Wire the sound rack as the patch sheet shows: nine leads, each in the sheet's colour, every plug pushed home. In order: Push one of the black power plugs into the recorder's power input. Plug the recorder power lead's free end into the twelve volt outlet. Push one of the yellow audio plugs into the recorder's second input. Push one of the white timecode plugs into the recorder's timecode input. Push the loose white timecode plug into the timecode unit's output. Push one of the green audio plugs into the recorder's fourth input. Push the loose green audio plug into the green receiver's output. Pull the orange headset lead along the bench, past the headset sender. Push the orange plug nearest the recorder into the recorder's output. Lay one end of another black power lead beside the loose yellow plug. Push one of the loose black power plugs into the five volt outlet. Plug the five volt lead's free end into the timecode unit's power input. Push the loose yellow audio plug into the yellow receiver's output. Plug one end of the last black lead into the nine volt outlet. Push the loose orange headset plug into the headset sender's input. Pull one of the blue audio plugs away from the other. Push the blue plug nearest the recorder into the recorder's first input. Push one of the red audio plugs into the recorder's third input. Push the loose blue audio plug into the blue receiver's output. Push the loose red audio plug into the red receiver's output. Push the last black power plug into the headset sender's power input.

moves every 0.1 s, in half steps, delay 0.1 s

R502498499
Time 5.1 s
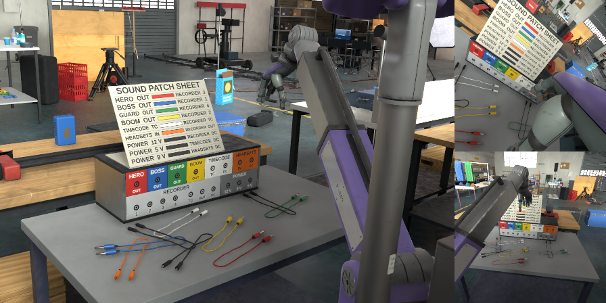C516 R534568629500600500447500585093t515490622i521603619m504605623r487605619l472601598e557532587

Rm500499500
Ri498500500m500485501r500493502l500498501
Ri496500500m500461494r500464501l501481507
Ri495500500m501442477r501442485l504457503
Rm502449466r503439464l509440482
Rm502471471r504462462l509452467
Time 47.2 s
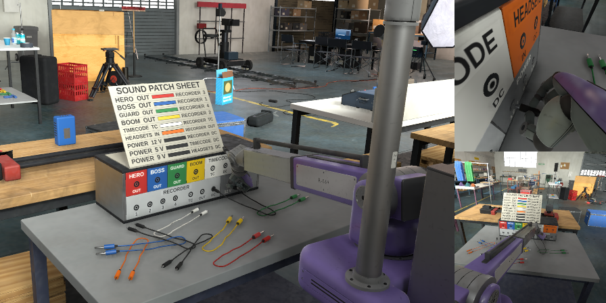C516 R510675718453583529577522560000t517537604i519557603m507533571r492529565l483530557e525625661

R500498504
R500498504
R499498503
R499496503
R497496503
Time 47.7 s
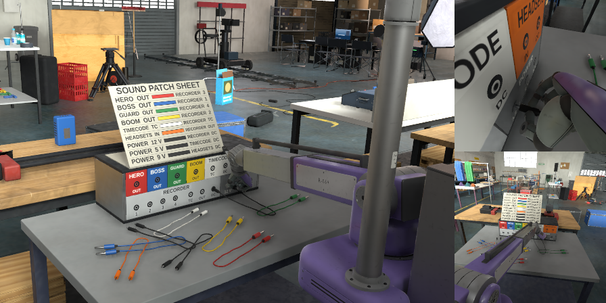C516 R509675719453583529577522560000t517537604i520557603m507533570r492529564l482530557e525625663

hold
hold
Rt503511493i501490494
Rt503513492i501488493
Rt503512492r500499498
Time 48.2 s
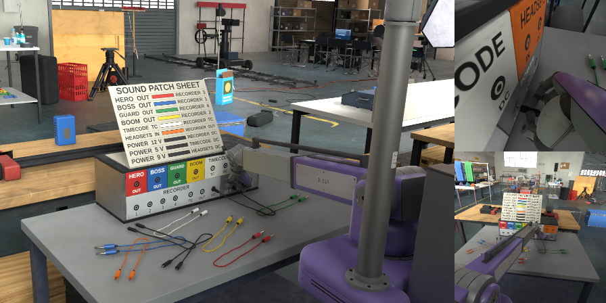C516 R509675720453583529577522560000t517537604i519557604m507533570r492529564l482530557e524625663

Rt503513491
R501498502t503516489i502486490r500500499
R497498503t503518487i503484488
R495500504t503519486i503483487
R493500505t504519485
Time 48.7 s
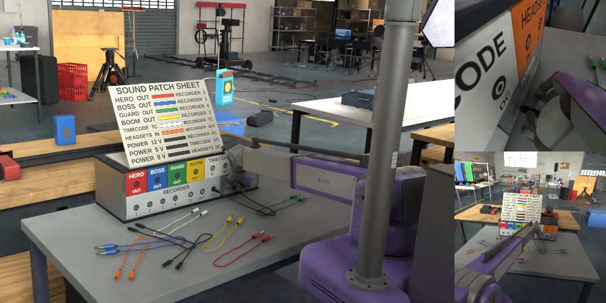C516 R509675720453583529577522560000t516537604i519557604m507533570r492529563l482530556e524625663

R493500505
R494498507
R492498508
R491498510
hold
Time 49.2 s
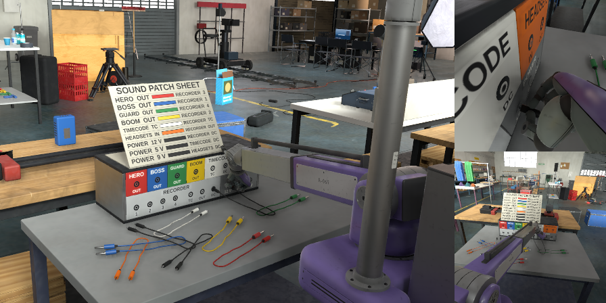C516 R508675720453583529577522560000t516538604i519557604m507533570r492529563l482530557e523625664

hold
hold
R494500507
hold
R494502507
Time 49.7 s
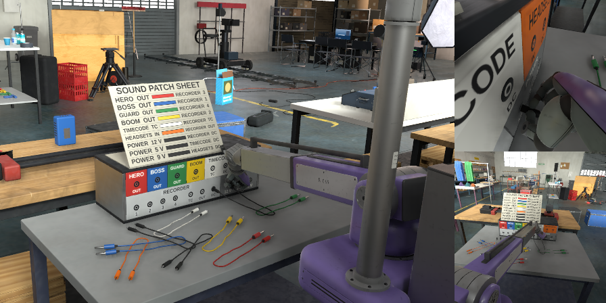C516 R507675721453583529577522560000t516538604i519557604m507533570r492529563l482530557e523625665

R494502507
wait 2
R495502504
R496502502t504515489i503487491
Rt501506497i501495498
Rt500499500i500501500
hold
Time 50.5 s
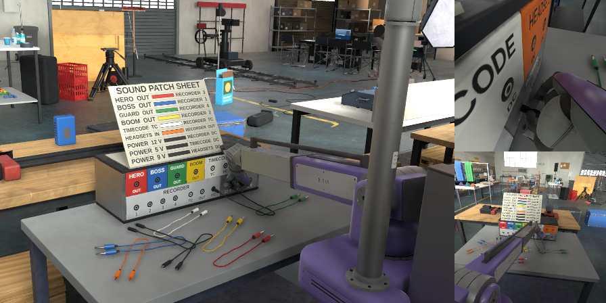C516 R507675721453583530577522560000t516538604i519557604m507533570r492529563l482530557e523625665

Rt500498500i500501500
Ri500501501
Rt500496500i499503501
Rt500492502i498508502m500500504r500500503l500500503
Rt501491500i498512502m500500507r500499506l500500505
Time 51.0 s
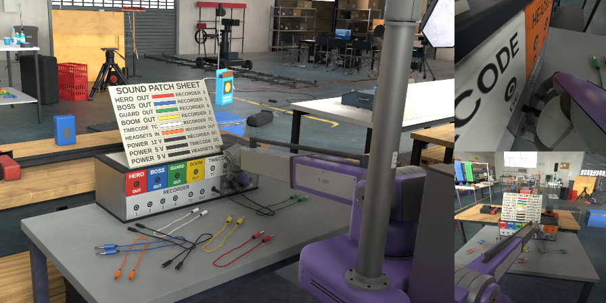C516 R507675721453583529577522560000t516533604i518561605m507533571r492529564l482530557e522625665

Rt501495500m500500509r500501510l500501510
R504496498i499503500m499502509r499502507l501501506
Ri500498499m499503509r500501505
R504496498m500501504r500501503l500501502
R505490496m500501503r500501503l500501502
